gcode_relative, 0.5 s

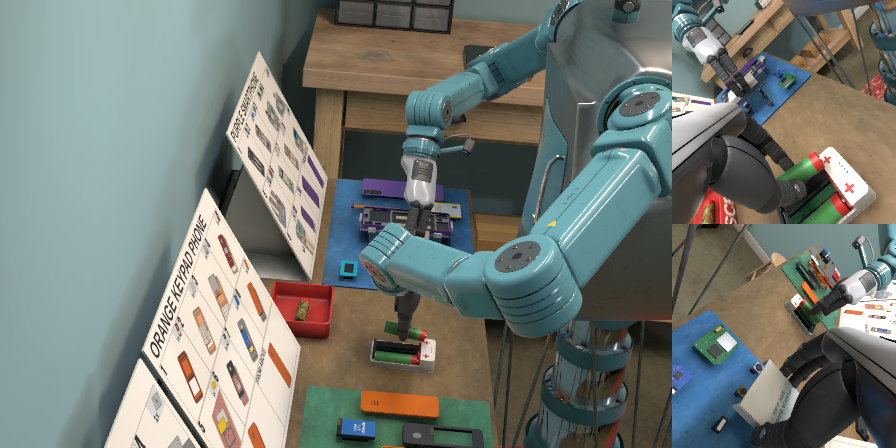R 315 -127 70, 14 -1 -99, 5 100 0, 53, tips 15 13 124, 21 81 125, 4 81 125. L 335 134 50, -5 -6 -100, 15 99 -7, 4, tips 15 -34 124, 16 -62 125, 6 -45 64. Base. Camera 478 1565 961, -2 -89 -46, -100 -2 6

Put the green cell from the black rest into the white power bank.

T1 G91 G1 X0.0 Y0.0 Z0.0 A0.0 B0.0 C0.0 S38.8
T1 M100 (thumb) -1.2 0.0 -1.0
T1 M100 (middle) 0.5 -0.1 -1.0
T2 G91 G1 X8.0 Y-0.3 Z-1.2 A0.0 B0.2 C3.0 S0.0
